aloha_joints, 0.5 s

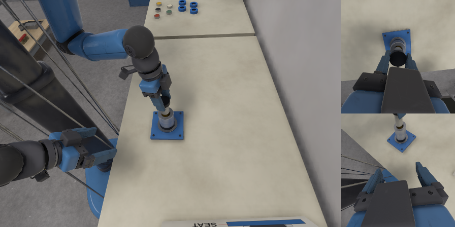R joints -29 -30 132 38 -77 -58, 237 24 172, 4 70 -71, 100 -5 0, 94. L joints 9 -30 141 -2 -102 11, 277 253 160, 16 6 -98, 34 -94 0, 44. Torso joints 807. Base. Camera 558 10 634, -40 39 -83, 76 64 -7
[0.154, -0.519, 2.464, -0.032, -1.773, 0.186, 0.46, -0.509, -0.523, 2.311, 0.657, -1.353, -1.011, 1.00, 0.807, 0.000, 0.000, 0.000]

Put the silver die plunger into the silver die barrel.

[0.144, -0.520, 2.457, -0.034, -1.765, 0.195, 0.36, -0.509, -0.524, 2.311, 0.657, -1.352, -1.012, 1.00, 0.807, 0.000, 0.000, 0.000]
